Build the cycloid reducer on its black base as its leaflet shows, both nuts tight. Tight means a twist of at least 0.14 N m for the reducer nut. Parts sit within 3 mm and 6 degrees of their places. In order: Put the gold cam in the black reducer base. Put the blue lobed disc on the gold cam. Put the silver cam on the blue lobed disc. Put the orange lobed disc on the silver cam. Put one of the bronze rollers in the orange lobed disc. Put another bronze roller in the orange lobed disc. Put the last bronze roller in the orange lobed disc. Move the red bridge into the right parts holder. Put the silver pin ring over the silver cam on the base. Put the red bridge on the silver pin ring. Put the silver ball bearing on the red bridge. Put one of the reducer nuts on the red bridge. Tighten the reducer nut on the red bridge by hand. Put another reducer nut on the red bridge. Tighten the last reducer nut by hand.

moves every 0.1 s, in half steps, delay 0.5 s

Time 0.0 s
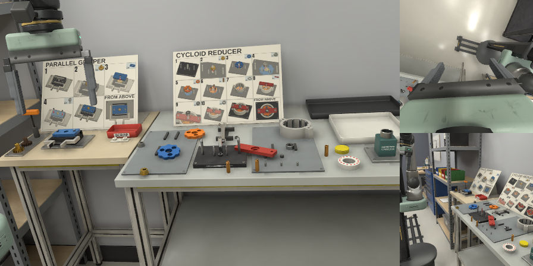C523 R433549398501599483403497478110e345496428

hold
B500497500
B500489500
B500479500
B500468500
B500459501
B500451501
B500444500
B501439500
B501436501
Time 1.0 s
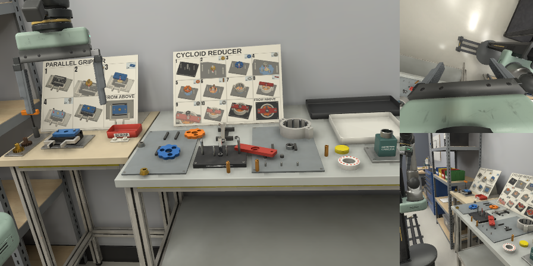C523 R439549397501599483403497478110e349496427

B500435501
B500435501
B500437500
B500441500
B500446501
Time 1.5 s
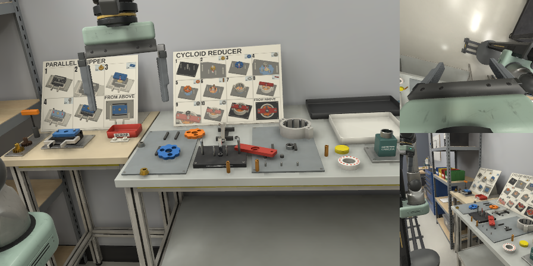C523 R466549394501599484403497478110e377496424

B500452501
B500460500
B500469500
B500479500
B500490500
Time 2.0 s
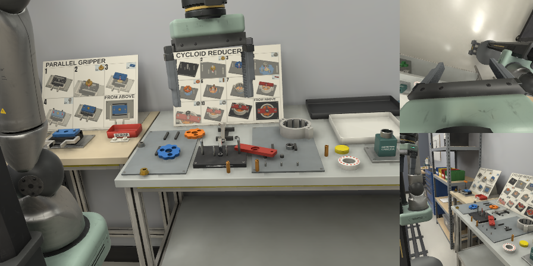C523 R504549389501599484403497477110e413496419

hold
hold
hold
hold
hold
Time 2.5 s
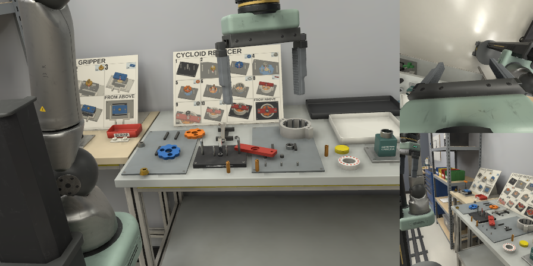C523 R522549387501599484403497477110e433496416

R498504508
R495510519500502500491
R493518537502504499500
R492528555503506501490
R487536574504508500500
R485544589504508500488
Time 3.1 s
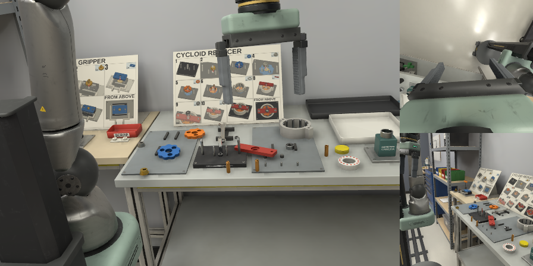C523 R522549387501599483403497477110e433496416

R481546594504508500500
R484548595504510500489
R482548596504510500500
R482546596504510500489
R484546595506510499500
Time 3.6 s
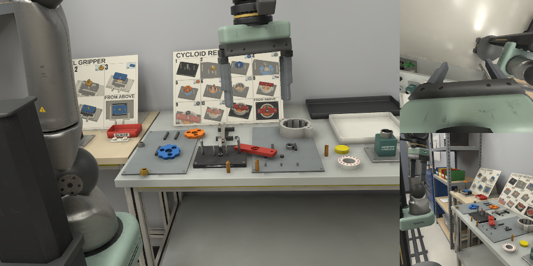C523 R520555399500599485402498482091e429496416

R484548595506508499489
R484548595506508501500
R484546595506510501489
R484546595506510499500
R482548596506510499489
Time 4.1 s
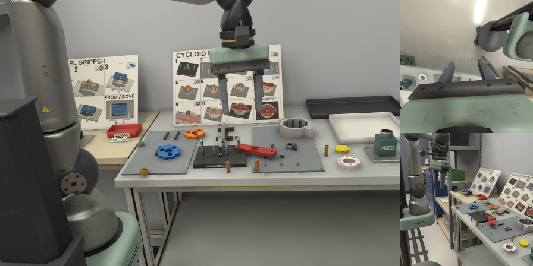C523 R515568426500599489400499491057e427496417

R482546596504510500500
R484546595504508500489
R484546595506508499500
R484548595506510499496
R485550594504508500500
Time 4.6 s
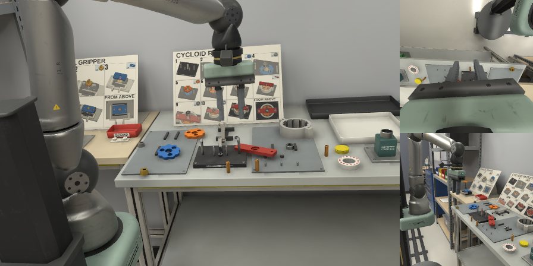C523 R510582452499600493400499500035e431496422

R488552590504508500493
R492554578
R497552563502504499500
R501540544
R502528529e522512517
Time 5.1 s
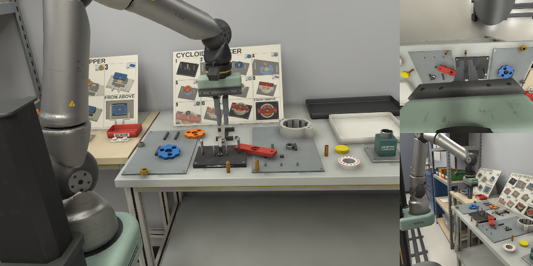C523 R506595479500600498400500509007e440498432

R501514513
hold
hold
hold
R495514496
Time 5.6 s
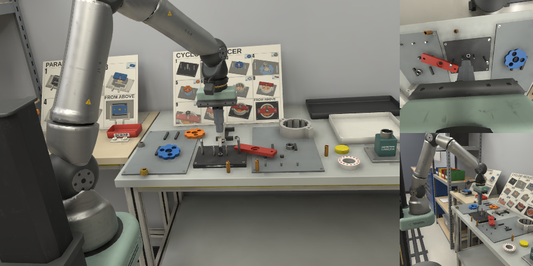C523 R504609499500600499401500514000e449504445

R490530492501498502500
R494542494
R499548498500500500500
R500548500
R499546498
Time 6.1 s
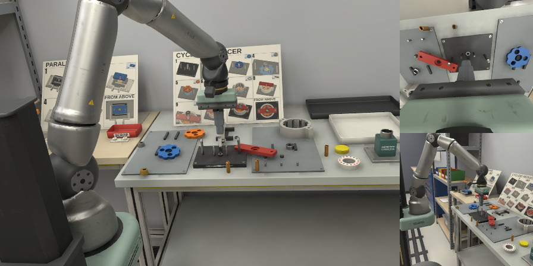C523 R504611501500600499401500514000e451504445

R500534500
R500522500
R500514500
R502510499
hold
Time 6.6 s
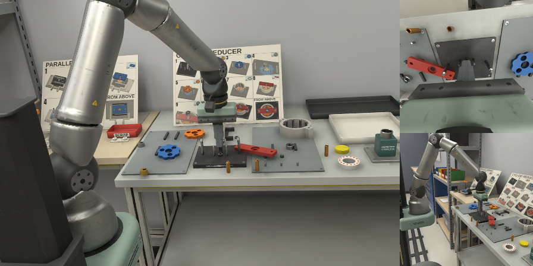C523 R503622499500600500401500513000e454507449

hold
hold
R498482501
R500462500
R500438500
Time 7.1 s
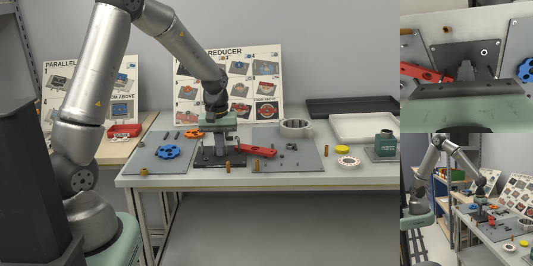C523 R503628499500600500401500514000e457509451

R497422499500504500500
R472426494500522500500
R448444488500542500500
R431468487500558500500
R422492485500568500510
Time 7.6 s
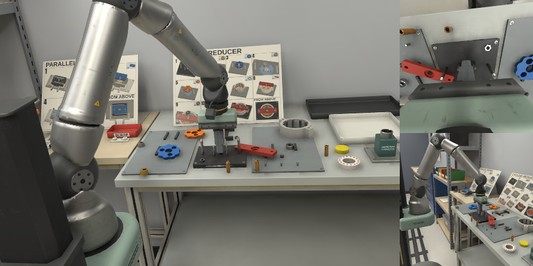C523 R503624499500600500401500513000e455507450

R418502482498570501500
R416502482499570503507
R417502481501570502500
R418502482500570500509
R418502482500572500500
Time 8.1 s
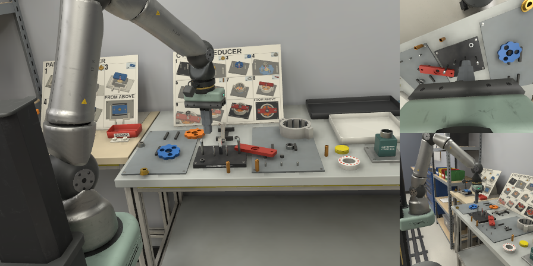C523 R493608497500600500409500542000e442501440

R418504482500572500505
R418508482501570502500
R419514484499568503507
R429532485499560503500
R446548489500546500500
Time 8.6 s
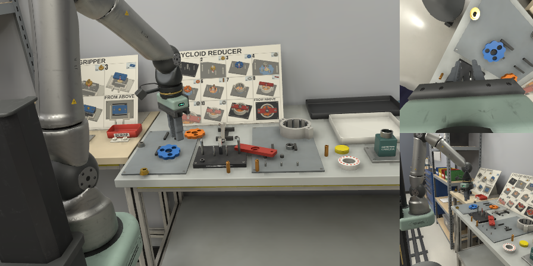C523 R472608493500600500449500586027e430497430

R470546493500528500500
R489534497
R497520499
R500506500500500500500
R500500500
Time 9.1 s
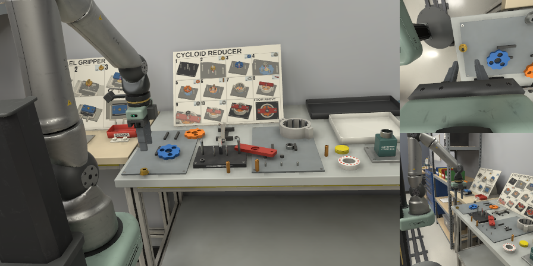C523 R448612488500600500518500598038e424496423

hold
R500500500500502500500
R500502500500514500500
R501508502500524500500
R501522502500520500500
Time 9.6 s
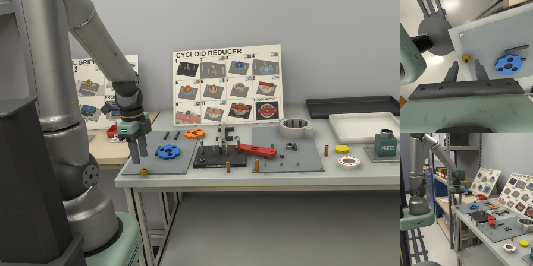C523 R444620487500600500531500595038e425496427

R500534500500514500500
R500536500
R500532500
R500524500
R500514500
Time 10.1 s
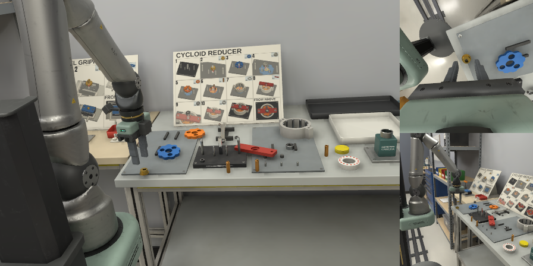C523 R444621487500600500540500592038e425496428

R500506500
hold
hold
hold
R500500500500500500462
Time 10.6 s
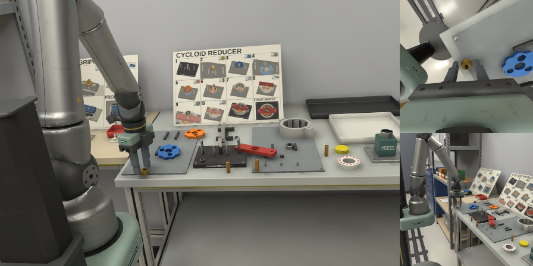C523 R444630487500600500545500589038e429498436

hold
hold
hold
hold
hold
R500486500
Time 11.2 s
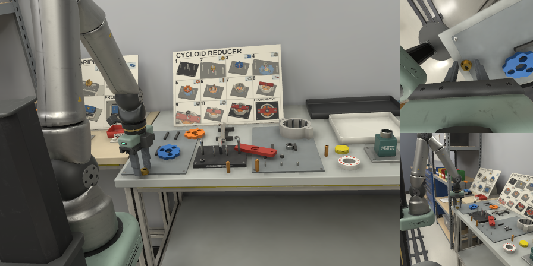C523 R444631487500600500545500589027e429498437

R500470500
R502452499
R503436501500498500500
R514424503500482500500
R528424506500462500500
R540448511498446501500
R545472512498436501500
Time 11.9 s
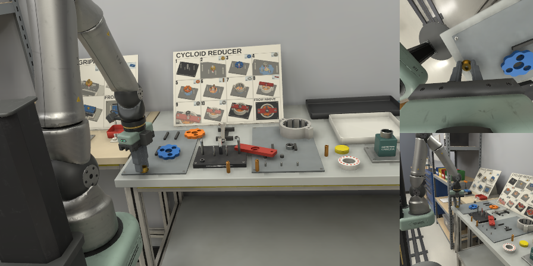C523 R444627487500600500545500589021e428497434

R548490513500432500500
R550498512502432499500
R549500514499432498500
R549500514499432498500
R548500513500432500500
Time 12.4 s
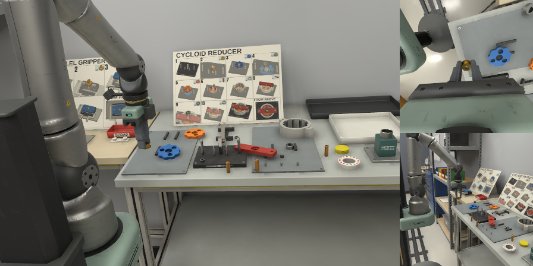C523 R450609488500600500520500598021e423496421

R550500512500432500500
R548500513502432499500
R548500513502432499500
R550500512500432500500
R550500512499432498500
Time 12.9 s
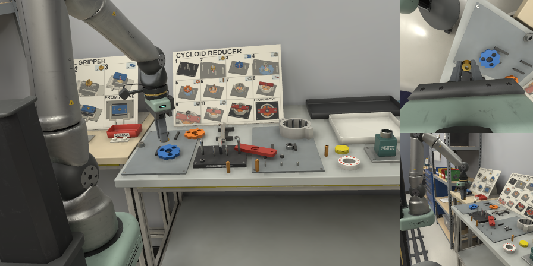C523 R463608492500600500457500590021e427496428

R548500513501430497500
R548500513500430500500
R548500513500432500500
R548500513500432500500
R548500513502432499500e536510513
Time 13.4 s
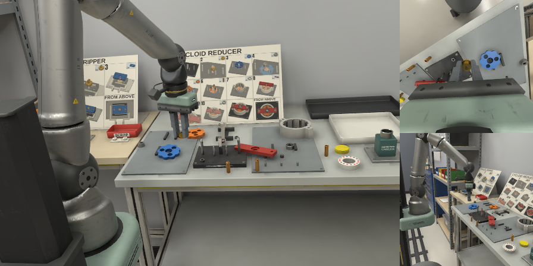C523 R477608495499600500411499545021e433498435

R551502513502432499500
R550500512500432500500
R546502514500434500500
R540514511502446499500
R528524506502460499500
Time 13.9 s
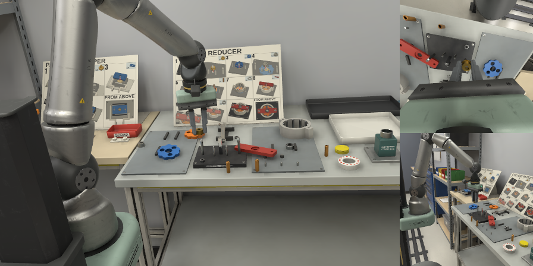C523 R490608499499600500402499480021e441501441

R514524503499478498500
R504516502499492498500
hold
R500502500
hold
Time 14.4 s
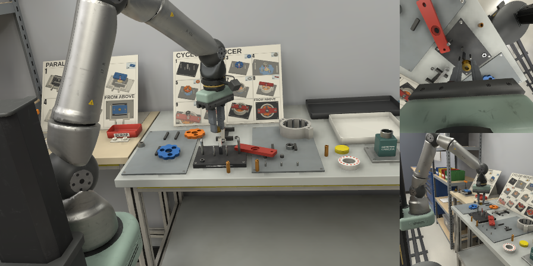C523 R502609502499600500428499430021e451504445

hold
R500504500
R500510500
R500512500
R500510500
hold
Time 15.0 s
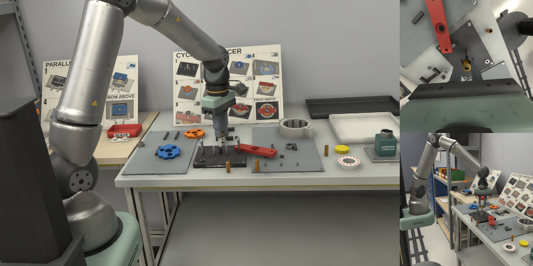C523 R505613503500600500439500421021e454506446

hold
hold
R500514500
R500530500
R500538500
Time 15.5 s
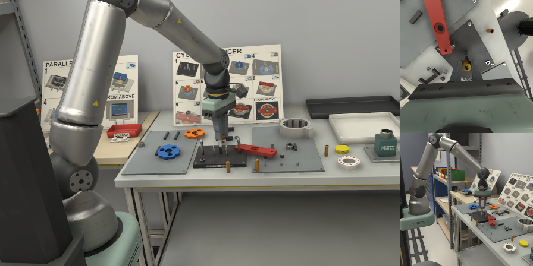C523 R505615503500600500439500421021e455506447

R500538500
R500536500
R500534500
R500524500
R500514500
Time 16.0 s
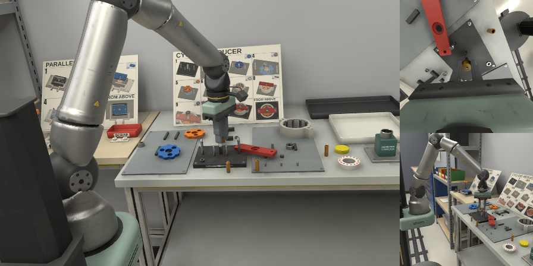C523 R505619503500600500439500421021e456507448

hold
hold
R500502500500498500512
hold
hold
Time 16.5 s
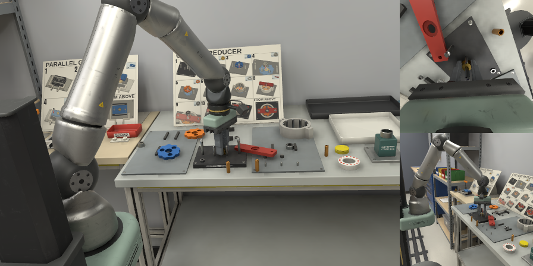C523 R505628503500600500439500421021e460510452

hold
hold
hold
R500482500
R500460500
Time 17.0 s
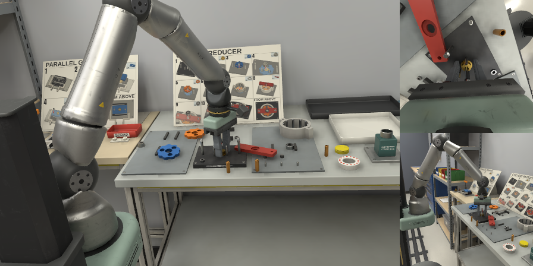C523 R505629503500600500440500420033e460510452

R499434498
R496420500501502502508
R477426505506508506500
R455442511512514509511
R438468515516520511500
R431490517517522513511
R429502518520524513500
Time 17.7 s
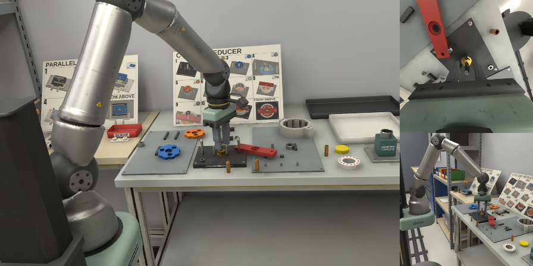C523 R505620503500600500440500420033e456507449

R428502516520524513510
R428500516520522513500
R429502518521522515507
R429508518521524515500
R431516517518522514510
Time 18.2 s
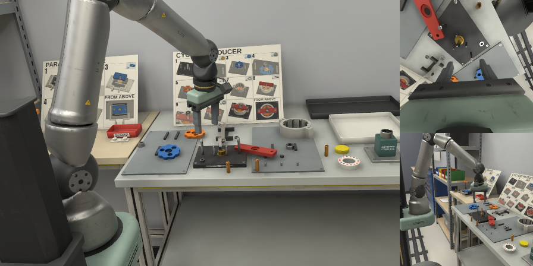C523 R492608506493599513429504430063e446502440

R443530514516518511500
R457542510512514509500
R475542506506508506500
R491532501
R498516501
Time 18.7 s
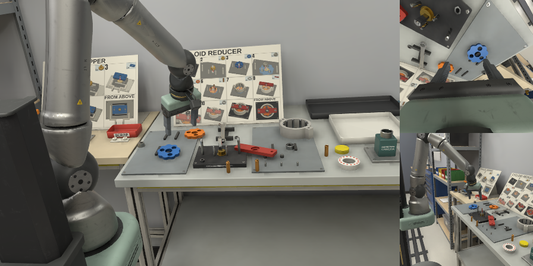C523 R472609511486593534414506449080e438498433

R500506500502500499503
hold
hold
hold
hold
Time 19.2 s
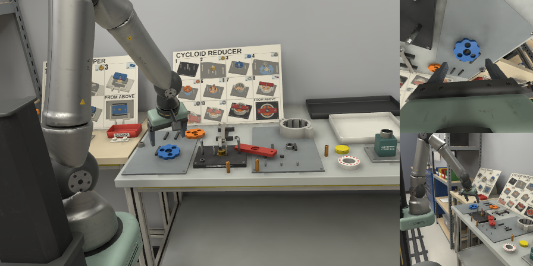C523 R462618513484588544409504460090e440499436

R500518500
R497534499498500501500
R498538501
R500534500
R499526498
R500516500
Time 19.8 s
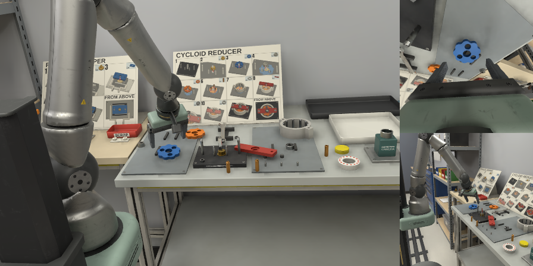C523 R462619513485588545409504460093e440499436

hold
hold
hold
R500500500
R500500500500500500460
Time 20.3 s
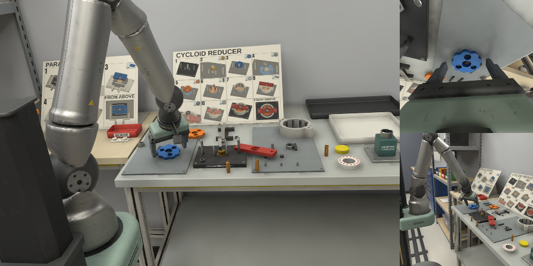C523 R462627513484588544409504460093e448502441

R500500500501500502460
R500500500501500502460
R500500500500500500490
R500500500500500500490
R500500500500500500490
hold
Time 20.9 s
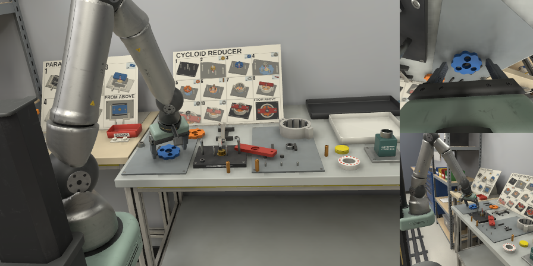C523 R462629513484588544409504460079e449502441

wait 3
R500464500
R503428501500502500500
R518412496498518501500
R538418493495536503500
R556444489493554504500
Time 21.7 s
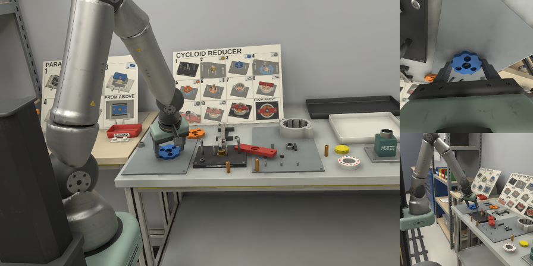C523 R462629513484588544408503460073e449502441

R569474486492566503500
R574490487492570503500
R573496485493572504500
R572500484492572505500
R571500482492572505500
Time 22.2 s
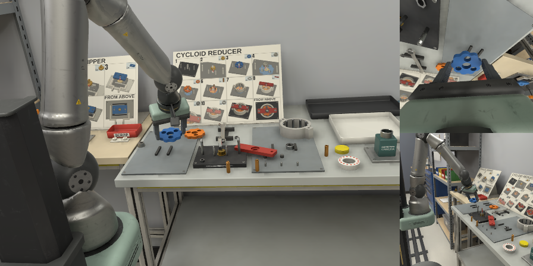C523 R466611512489589545404502473073e435498432

R570500480490572504500
R568502481492570503500
R559512485494558501500
R544522487495544503500
R524522492497526502500
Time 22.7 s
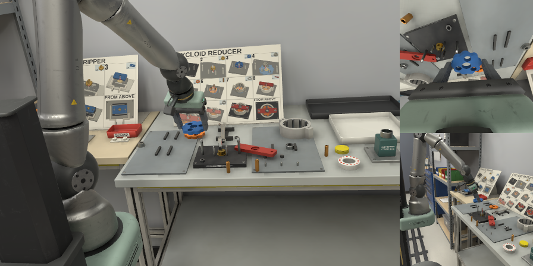C523 R484608508511592538405498532073e434497431

R505516497
R499508498
hold
R500500500
hold
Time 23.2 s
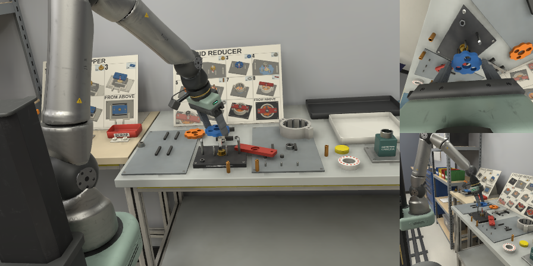C523 R503610503526595518443500582073e439500440

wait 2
R500514500
R500530500502500499500
R500540500
R500540500
R500536500
